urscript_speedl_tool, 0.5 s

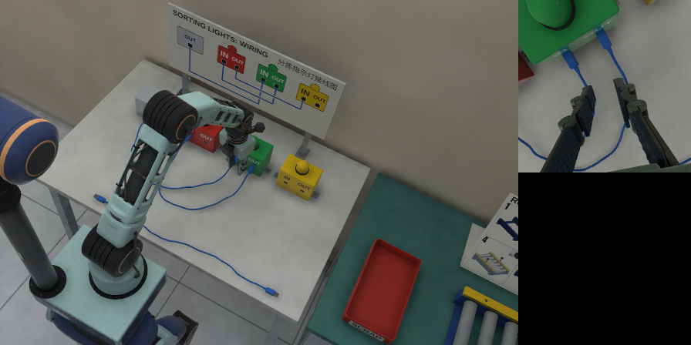R 104 1352 944, 7 99 9, 74 0 -67, 30. Base. Camera 1468, 11 82 56, 99 -13 0

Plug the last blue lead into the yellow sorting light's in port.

speedl(in_tool([-0.104, 0.195, 0.000, -0.07, 0.00, 0.72]), a=5)
rq_move(200)
set_base([0.000, 0.000, 0.000])
